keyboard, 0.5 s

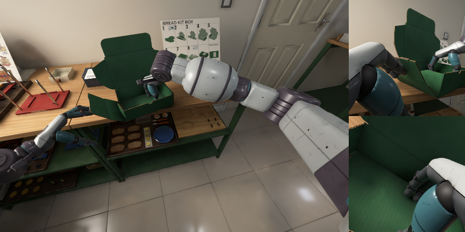R -112 447 550, 0 100 1, -48 -1 88, 73, tips 21 11 153, 30 104 154, 6 104 154. L -336 429 345, 71 55 43, 10 53 -84, 114, tips 22 11 153, 29 -121 156, 6 -127 155. Base. Camera 1319, 0 73 69, 100 0 0

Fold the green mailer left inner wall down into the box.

R> x1 L> d4 r28 w41 i6 e11 j13 x39 thumb 0 -31 4 index 0 18 4 middle 0 11 1
